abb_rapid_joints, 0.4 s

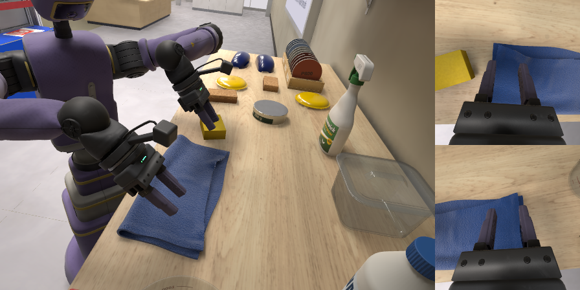R joints 103 15 -84 62 -94 52 8, 558 34 107, 55 49 -68, 66 -75 0, 31. L joints 133 57 -109 124 75 -98 -77, 387 233 108, 46 40 -80, 66 -75 1, 31. Torso joints 286. Camera 808 -100 423, -62 53 -58, 59 80 10
T_ROB_R: MoveAbsJ [103.5,14.6,-84.3,62.0,-94.4,51.9,8.4], vmax, fine, tool0;
T_ROB_R: g_MoveTo 30.9;
T_ROB_L: MoveAbsJ [132.7,56.9,-109.1,124.2,75.2,-97.9,-77.0], vmax, fine, tool0;
T_ROB_L: g_MoveTo 30.7;
Set_torso [285.7];

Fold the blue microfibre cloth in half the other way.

T_ROB_R: MoveAbsJ [104.3,15.0,-85.9,68.3,-97.9,51.6,15.6], vmax, fine, tool0;
T_ROB_L: MoveAbsJ [135.0,64.4,-108.8,126.9,74.7,-99.0,-82.7], vmax, fine, tool0;
T_ROB_L: g_MoveTo 38.7;
